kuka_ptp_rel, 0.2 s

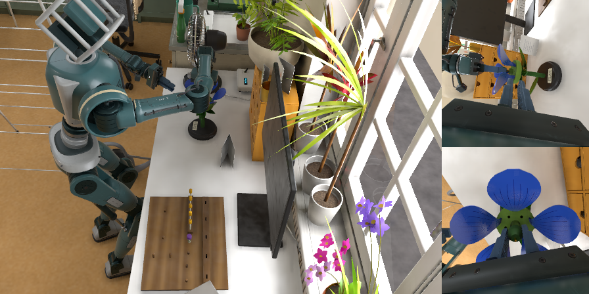R joints 90 9 -92 73 -89 88 10, 510 -1 954, 0 0 -100, 81 -59 0, 28. L joints 27 69 -60 129 -147 3 -67, 401 109 946, 54 -80 -24, -14 20 -97, 11. Torso joints 395. Base. Camera -127 -1315 2111, 35 61 -71, 89 -44 6

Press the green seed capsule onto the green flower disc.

R: PTP_REL {A1 -0.19, A2 0.17, A3 -0.12, A4 0.37, A5 -0.16, A6 -0.20, A7 0.20}
R: GRIP(0.0)
